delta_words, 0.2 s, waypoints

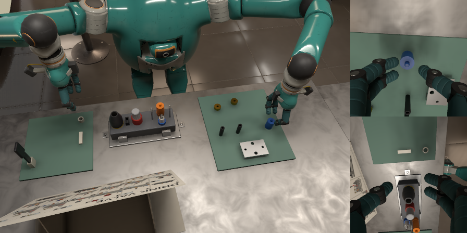R -292 615 493, 1 100 0, -14 0 99, 48, tips 0 -33 146, 12 32 146, -12 32 147. L 343 752 526, 0 100 0, 17 0 -99, 30, tips 0 24 145, 12 -23 146, -12 -23 147. Base. Camera 821, 1 82 57, 100 -1 0

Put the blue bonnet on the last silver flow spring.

R right 1 tipaway 0 open 1t500500500i500499500m500500500 L down 2 close 1t500499500i500500500m500500500 B499500500
